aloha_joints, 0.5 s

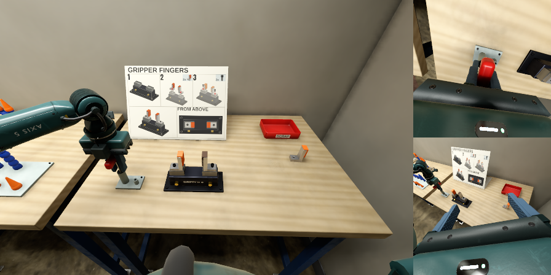R joints 116 121 -55 139 -55 72 -1, 263 -337 382, 82 36 -45, 45 -89 10, 110. L joints 85 44 -87 95 -93 91 44, 486 208 78, -1 0 -100, -14 -99 0, 17. Torso joints 370. Base. Head -8 39. Camera 114 -11 469, 77 -10 -63, -13 -99 0
[1.486, 0.765, -1.513, 1.664, -1.622, 1.587, 0.759, 0.16, 2.022, 2.115, -0.959, 2.418, -0.960, 1.263, -0.018, 1.00, 0.370, 0.000, 0.000, 0.000, -0.132, 0.681]

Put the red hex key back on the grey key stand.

[1.483, 0.764, -1.514, 1.663, -1.625, 1.584, 0.760, 0.29, 2.022, 2.115, -0.959, 2.418, -0.960, 1.263, -0.018, 1.00, 0.370, 0.000, 0.000, 0.000, -0.134, 0.679]
